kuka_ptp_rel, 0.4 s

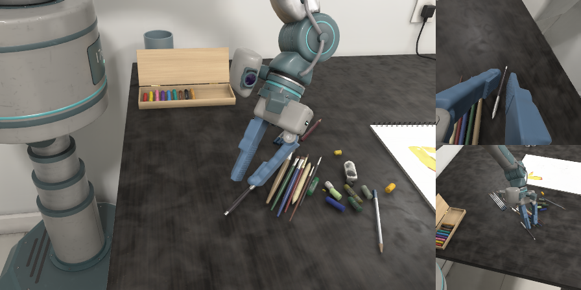R joints 31 65 85 -42 53 -45, 437 -402 809, -46 -35 -82, -71 70 10, 16. Torso joints 255. Camera 316 -848 1190, 14 81 -57, 99 -15 3

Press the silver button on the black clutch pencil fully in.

PTP_REL {A1 -4.47, A2 8.24, A3 -7.78, A4 -8.32, A5 14.94, A6 7.67}
GRIP(16.7)
